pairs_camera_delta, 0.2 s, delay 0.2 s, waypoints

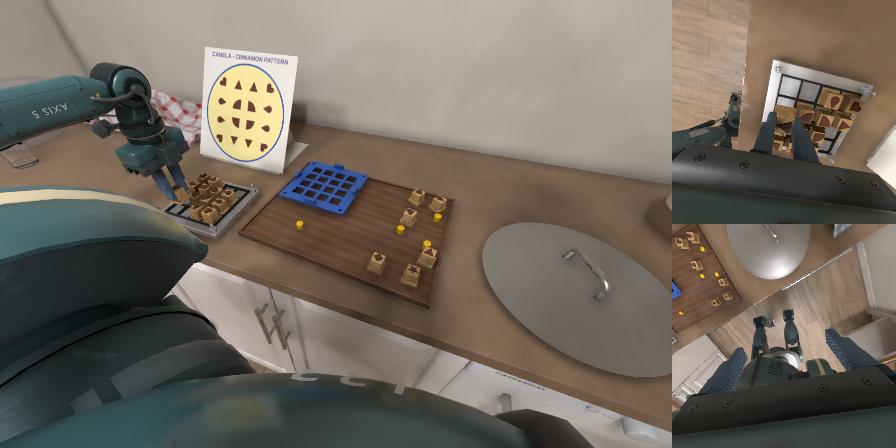R 288 -59 40, 0 72 70, 80 42 -43, 110. L -344 -72 572, 0 72 70, 35 -65 67, 22. Base. Head 37 44. Camera 1347, 0 -72 -70

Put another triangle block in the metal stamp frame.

L: position x=+2 y=+21 z=+22 grip=-9 | base forward=+0 left=+0 turn_left=+0.0 | head pan=-0.2 tilt=-0.2
